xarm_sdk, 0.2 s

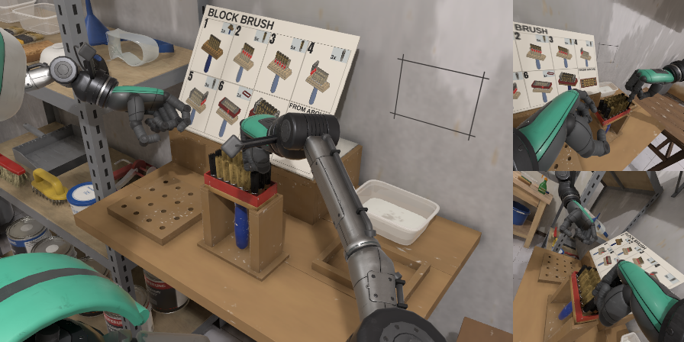R 553 -3 229, 15 34 -93, 45 81 37, 0, tips 21 44 81, 17 48 125, 7 43 75, -10 40 66, -22 39 59. L 516 151 246, -11 -74 -67, -97 23 -9, 22, tips 16 -21 107, 17 -73 108, 6 -43 74, -10 -40 66, -22 -39 60. Base. Camera -33 -493 692, 66 54 -53, 63 -78 -1
right.set_servo_cartesian([552.7, -3.0, 229.1, 158.2, -2.0, 151.8])
right.set_gripper_position(0)
right.move_thumb(21.3, 44.2, 80.5)
right.move_index(17.2, 47.8, 124.5)
right.move_middle(6.6, 43.5, 74.7)
right.move_ring(-10.0, 39.9, 66.1)
right.move_little(-22.4, 39.0, 59.5)
left.set_servo_cartesian([516.5, 151.0, 246.4, -172.4, -47.8, -109.0])
left.set_gripper_position(192)
left.move_thumb(16.5, -21.3, 106.8)
left.move_index(16.8, -72.6, 107.6)
left.move_middle(6.2, -43.4, 73.8)
left.move_ring(-10.3, -39.9, 66.2)
left.move_little(-21.7, -39.1, 59.7)
base.move(0.0, 0.0, 0.0)

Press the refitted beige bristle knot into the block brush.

right.set_servo_cartesian([555.1, -1.3, 229.1, 159.0, -2.2, 151.8])
right.move_thumb(21.0, 43.9, 80.2)
right.move_index(17.0, 47.5, 124.5)
right.move_middle(6.6, 43.2, 74.9)
right.move_ring(-10.1, 40.0, 66.3)
right.move_little(-22.4, 39.0, 59.4)
left.set_servo_cartesian([518.0, 151.3, 245.9, -172.5, -47.9, -108.9])
left.move_thumb(16.1, -21.5, 106.8)
left.move_index(16.6, -72.0, 107.9)
left.move_middle(6.3, -43.2, 73.2)
left.move_ring(-10.3, -40.5, 65.4)
left.move_little(-21.5, -39.2, 59.7)
base.move(0.1, 0.0, 0.0)
